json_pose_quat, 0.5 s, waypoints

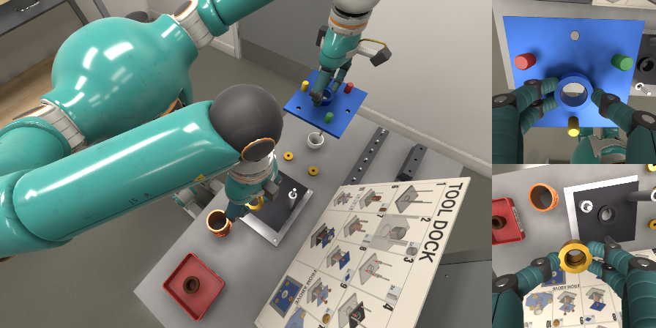R 536 -81 226, 0 1 -100, 11 99 1, 27, tips 0 -23 144, 12 22 147, -12 21 146. L 521 201 258, 0 0 -100, 0 -100 0, 34, tips 0 27 145, 12 -25 146, -12 -24 145. Base. Camera 626 -185 634, -32 34 -88, 79 61 -6
{"right": {"position": [0.536, -0.081, 0.226], "rotation": [0.002, 0.055, 0.998, 0.004], "gripper": 0.027, "thumb": [0.000, -0.023, 0.144], "index": [0.012, 0.022, 0.147], "middle": [-0.012, 0.021, 0.146]}, "left": {"position": [0.521, 0.201, 0.258], "rotation": [0.001, -1.000, 0.001, -0.001], "gripper": 0.034, "thumb": [0.000, 0.027, 0.145], "index": [0.012, -0.025, 0.146], "middle": [-0.012, -0.024, 0.145]}, "base": [0.000, 0.000, 0.000]}

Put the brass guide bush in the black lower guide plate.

{"right": {"position": [0.520, 0.000, 0.178], "rotation": [0.003, 0.055, 0.998, 0.004], "gripper": 0.012, "thumb": [0.000, 0.011, 0.127], "index": [0.012, -0.007, 0.134], "middle": [-0.012, -0.006, 0.135]}, "left": {"position": [0.520, 0.201, 0.259], "rotation": [0.001, -1.000, 0.001, -0.002], "gripper": 0.019, "thumb": [0.000, -0.011, 0.127], "index": [0.012, 0.009, 0.131], "middle": [-0.012, 0.007, 0.131]}}
